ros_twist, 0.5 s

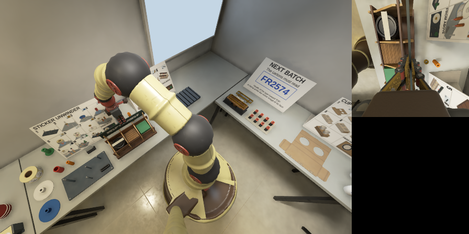R 602 159 187, -1 1 -100, 100 -1 -1, 5. Camera 31 151 976, 39 -33 -86, -63 -77 0

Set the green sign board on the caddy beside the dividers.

twist: {linear: {x: 0.000, y: 0.001, z: -0.002}, angular: {x: 0.00, y: 0.01, z: 0.00}}
gripper: {position: 0.021}
